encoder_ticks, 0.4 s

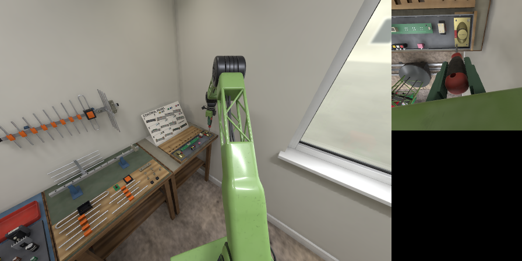R joints 15 45 83 0 51 -61, 944 -228 158, 0 0 -100, 73 -68 0, 32. Torso joints 615. Base. Camera 25 170 760, 79 -23 -56, -28 -96 0
2213,2565,2996,2050,2630,1349,32,615,0,0,2048

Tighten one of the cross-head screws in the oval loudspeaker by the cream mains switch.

2213,2568,2996,2050,2627,1349,1,615,0,0,2048
